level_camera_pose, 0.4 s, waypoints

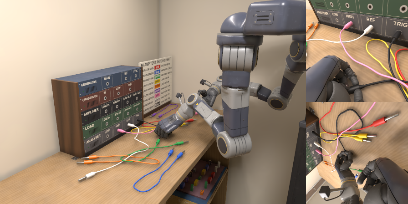R 215 338 1187, -63 -27 -73, -28 95 -12, 12, tips 17 28 107, 17 66 108, 6 44 75, -10 40 66, -21 39 60. L 45 494 1099, -18 90 40, 92 0 40, 1, tips 18 -34 106, 19 -56 107, 6 -44 68, -10 -40 62, -21 -40 56. Base. Camera 1311, 0 28 96, 100 1 0
R554585547437473427472595488012t500500500i500500500m500500500r500500500l500500500 L511624525482590540592500540001t500500500i500500500m500500500r500500500l500500500 B500500500

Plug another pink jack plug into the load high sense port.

R554585547437472428472595488012 L511624525482590540592500540000t501483491i503516490m500499496r500500496l500500498
